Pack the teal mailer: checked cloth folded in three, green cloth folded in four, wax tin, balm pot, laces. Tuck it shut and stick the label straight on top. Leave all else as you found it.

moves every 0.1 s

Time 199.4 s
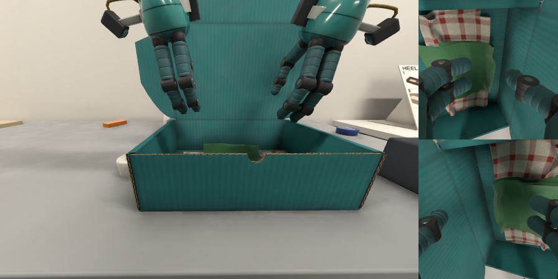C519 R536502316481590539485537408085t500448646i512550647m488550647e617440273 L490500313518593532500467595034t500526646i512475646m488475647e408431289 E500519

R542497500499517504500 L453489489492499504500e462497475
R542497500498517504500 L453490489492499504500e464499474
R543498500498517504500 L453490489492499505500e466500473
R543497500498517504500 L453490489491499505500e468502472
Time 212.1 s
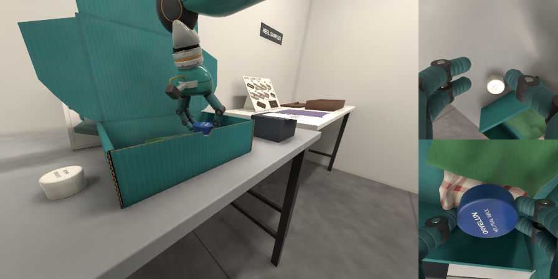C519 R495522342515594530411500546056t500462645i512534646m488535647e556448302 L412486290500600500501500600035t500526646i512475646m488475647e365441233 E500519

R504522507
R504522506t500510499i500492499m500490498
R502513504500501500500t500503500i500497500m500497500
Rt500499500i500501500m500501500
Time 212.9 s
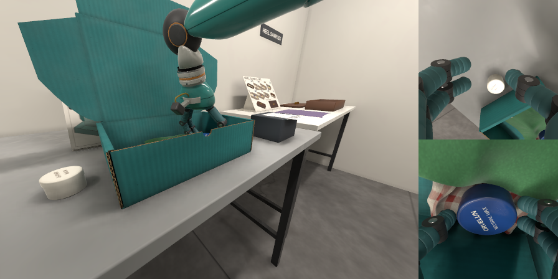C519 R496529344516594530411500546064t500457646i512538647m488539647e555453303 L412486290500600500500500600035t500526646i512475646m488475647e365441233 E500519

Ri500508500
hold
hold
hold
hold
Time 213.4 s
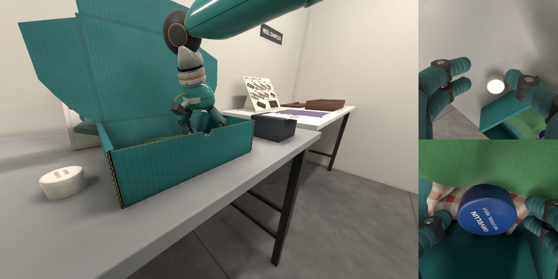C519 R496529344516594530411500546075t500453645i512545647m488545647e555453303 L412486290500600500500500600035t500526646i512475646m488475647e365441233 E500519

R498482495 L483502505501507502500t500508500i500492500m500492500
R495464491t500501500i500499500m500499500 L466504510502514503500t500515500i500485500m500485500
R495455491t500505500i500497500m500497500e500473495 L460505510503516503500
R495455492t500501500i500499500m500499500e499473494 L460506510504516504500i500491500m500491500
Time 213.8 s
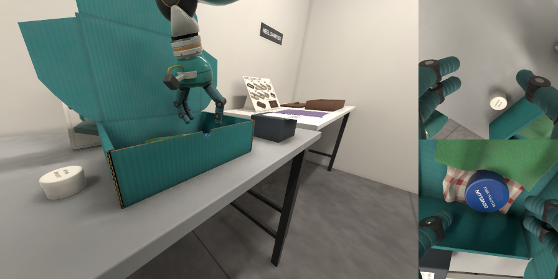C519 R494514341515594531411500546071t500456645i512544647m488544647e556446302 L399488294496600503520497598060t500539646i512462647m488462647e364443228 E500519

R490458487499501500500e496476493 L460506511503517504500
R482464479498503501500t500499500 L461505512503517504500
R474477471497504502500 L460505511503516505500
R469486465496505503500 L460505511504516505500
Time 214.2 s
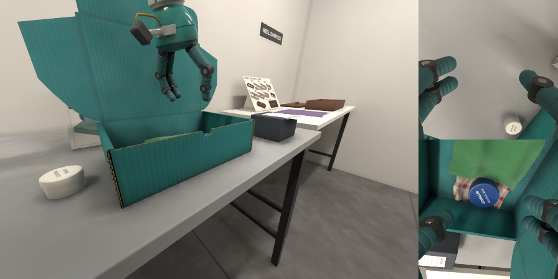C519 R487501332515595528413499549072t500455645i512543647m488544647e552437299 L383489298492599508541496591064t500541646i512460647m488460647e363444223 E500519

R467492462496505503500 L460506511504517504500
R466493462496505503500e473495494 L460505511503517504500
R466493462496506503500e472493492 L460505511503516504500e499503495
R467493462496506503500e472494491 L460505511504516504500e499504496
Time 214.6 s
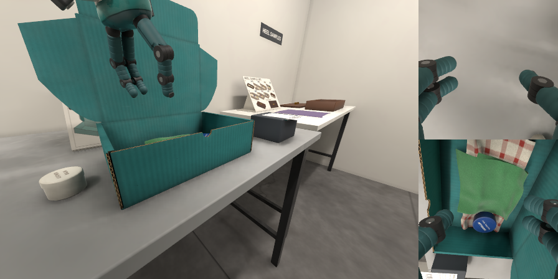C519 R473498315513597521417498556072t500455646i512543647m488544647e540435297 L365492303490598515563495578064t500541646i512460647m488460647e363446220 E500519

R467494462496505503500 L461505511504517504500e500502498
R466493462496505504500 L460505511503517505500e500501500
R467493462496505504500 L460505511503516505500
R467493462496505503500 L460505511504516504500
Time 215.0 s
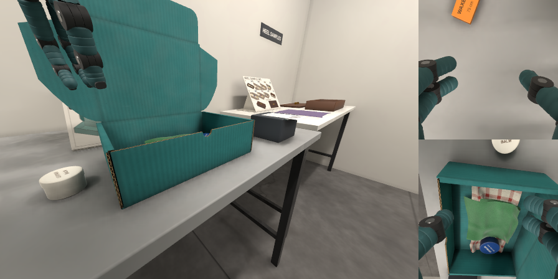C519 R458494298509599515422498563072t500455646i512543647m488544647e528434292 L347494308489597522580496560064t500541646i512460647m488460647e363446221 E500519

R465498463495506503500 L460506511504517504500
R466504469495507504500 L460505511504517505500
R475519490495508505500e483512495 L460505511503516505500
R485534512495508505500 L463505511503515504500
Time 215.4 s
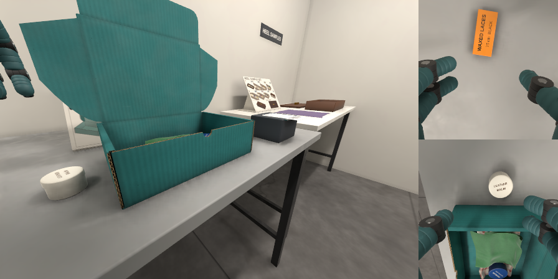C519 R444499287505600506431499572072t500455646i512543647m488544647e516437287 L328497314490595531594499535064t500541646i512460647m488460647e363445226 E500519

R495541525495506505500 L478503508502510503500
R500539529496505504500
R502523519498503502500
R501508506 L500499499
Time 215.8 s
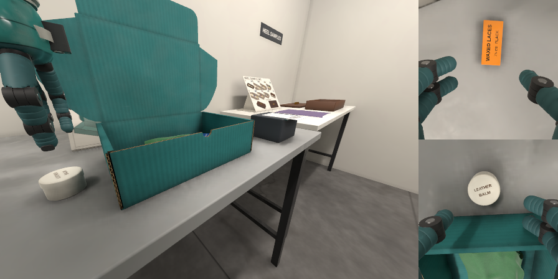C519 R443512296501600500435500576072t500455646i512543647m488544647e517448291 L324498315490594532596500529064t500541646i512460647m488460647e363445229 E500519

hold
hold
R499520496
R498537492499501501500
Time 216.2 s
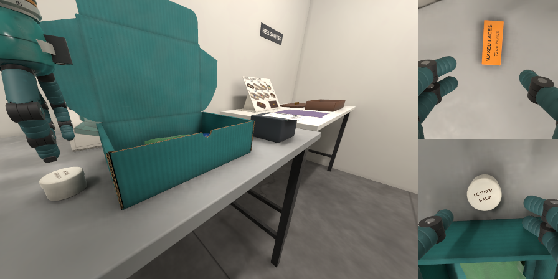C519 R443518295500600500435500576072t500455646i512544647m488544647e517450291 L324497315490594533596500529064t500541646i512460647m488460647e363445229 E500519

R499535493e498516502
R500525497
R500520499
R500518500
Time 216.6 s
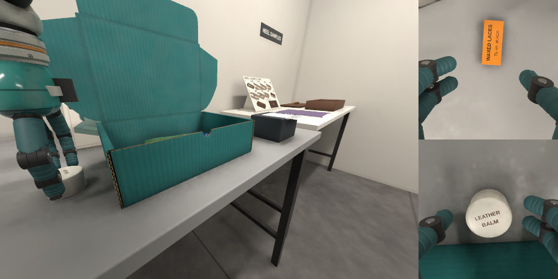C519 R442529293500600499436500577072t500455646i512544647m488544647e516456292 L324497315490594533596500529064t500541646i512460647m488460647e363445229 E500519

R500511501
R500504500
hold
Rt500504500i500496500m500496500
Rt500512500i500488500m500488500
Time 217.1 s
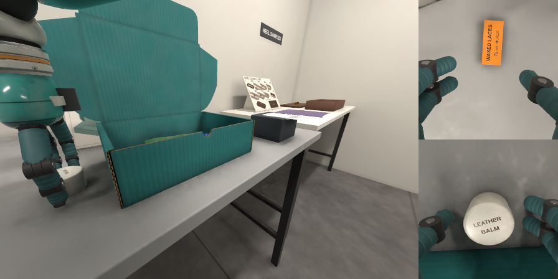C519 R442531293500600499436500577071t500456646i512543647m488544647e516458292 L324497315490594533596500529064t500541646i512460647m488460647e363445229 E500519

Rt500512500i500488500m500488500
Rt500512500i500488500m500488500
Rt500512500i500488500m500488500
Rt500504499i500497499m500497499
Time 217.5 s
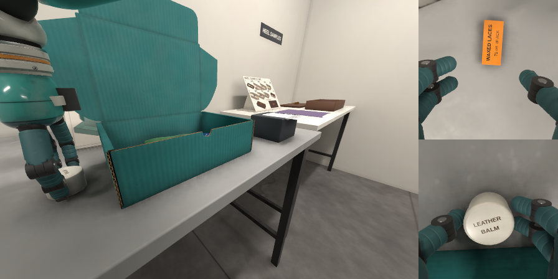C519 R442531293500600499436500577043t500470646i512529647m488530647e516458292 L324497315490594532596500529064t500541646i512460647m488460647e363445229 E500519

Rt500507498i500495499m500494499
Rt500512496i500493498m500491497
R500498500i500491498m500490498
R500489500t500513497i500491498m500488498
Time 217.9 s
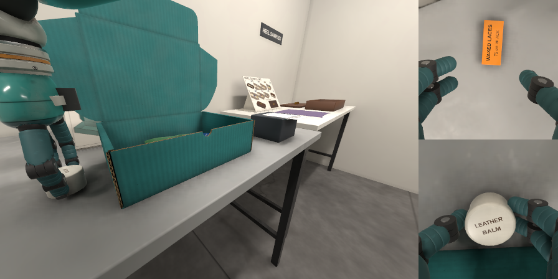C519 R442531293500600499436500577039t500472645i512527646m488529646e516458292 L324497315490594532596500529064t500541646i512460647m488460647e363445229 E500519

R500478500t500512497i500491498
R500470500
R500465499
R500462500e500476496
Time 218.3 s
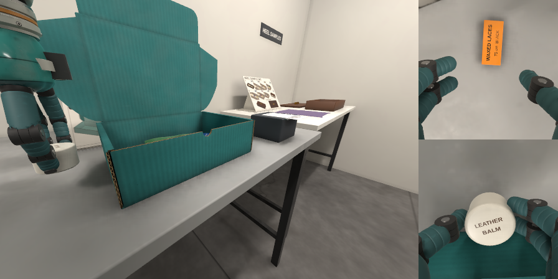C519 R442518293499600500436500577039t500472645i512527646m488529647e517452292 L324497315490594532596500529064t500541646i512460647m488460647e363445229 E500519

R500463500
R500476500
hold
hold
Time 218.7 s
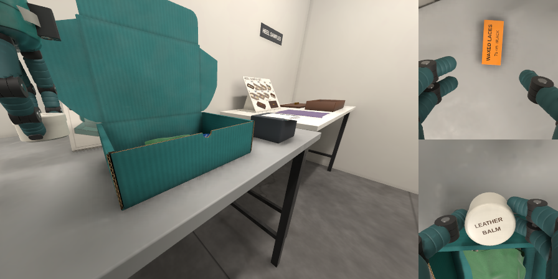C519 R443509293500600500436500577039t500472645i512527646m488529647e518446291 L324498315490594532596500529064t500541646i512460647m488460647e363445229 E500519

L500500500
R501497501
R510483511
R521469523
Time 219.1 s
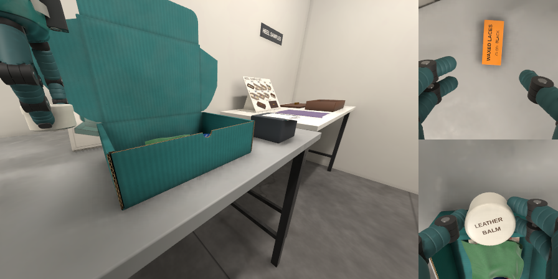C519 R444506295500600500436500577039t500472645i512527646m488529647e519444291 L324498315490594533596500529064t500541646i512460647m488460647e363445229 E500519

R528467530
R530476533
R531495534
R530515533501499499500
